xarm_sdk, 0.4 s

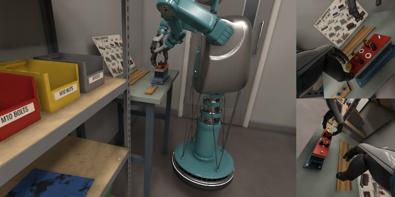R 411 -151 1016, 0 1 -100, 56 83 1, 52, tips 15 13 125, 24 80 125, 7 80 125. L 374 61 970, 0 -1 -100, -95 30 -1, 42, tips 16 -18 124, 24 -76 125, 6 -75 125. Base. Camera 297 1230 1210, 11 -92 -37, -99 -13 3
right.set_servo_cartesian([410.8, -151.2, 1016.2, 179.5, -0.2, 145.7])
right.set_gripper_position(461)
right.move_thumb(15.2, 13.3, 124.5)
right.move_index(23.6, 80.4, 125.2)
right.move_middle(6.6, 80.2, 125.4)
left.set_servo_cartesian([373.9, 60.6, 969.5, -179.7, -0.4, -107.4])
left.set_gripper_position(375)
left.move_thumb(15.9, -18.1, 123.9)
left.move_index(23.8, -75.6, 125.4)
left.move_middle(6.2, -75.2, 124.9)
base.move(0.0, 0.0, 0.0)

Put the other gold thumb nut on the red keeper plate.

right.set_servo_cartesian([410.6, -151.2, 1016.3, 179.5, -0.2, 145.7])
right.set_gripper_position(465)
right.move_thumb(15.0, 12.9, 124.5)
right.move_index(23.6, 80.6, 125.2)
right.move_middle(6.7, 80.8, 125.4)
left.set_servo_cartesian([397.4, 61.7, 1005.0, -179.7, -0.4, -107.4])
left.set_gripper_position(410)
left.move_thumb(15.0, -16.1, 124.7)
left.move_index(23.8, -77.6, 125.4)
left.move_middle(6.2, -77.6, 124.9)
